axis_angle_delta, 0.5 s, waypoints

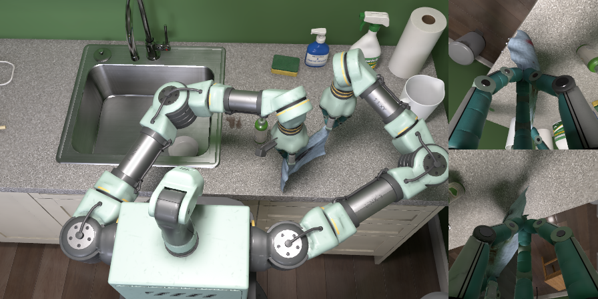R 430 -366 1129, 0 0 -100, -79 -61 0, 0, tips 0 -8 148, 5 6 147, -6 6 147. L 324 -246 1130, 0 -8 -100, 39 92 -8, 1, tips 0 8 147, 8 -4 147, -7 -5 147. Camera -235 -117 2169, 48 4 -88, 4 -100 -2

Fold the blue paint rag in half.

right position: 0.4 0.3 0.1; rotation: 0.07 -0.13 0.99 3.5; gripper: 1.5; thumb: 0.0 2.0 -1.2; index: -2.0 -1.4 -1.5; middle: 2.0 -1.4 -1.5
left position: -0.4 -0.3 0.0; rotation: -0.24 0.10 0.97 3.6; gripper: 1.4; thumb: 0.0 -1.8 -1.1; index: -2.3 1.4 -1.7; middle: 2.1 1.3 -1.6
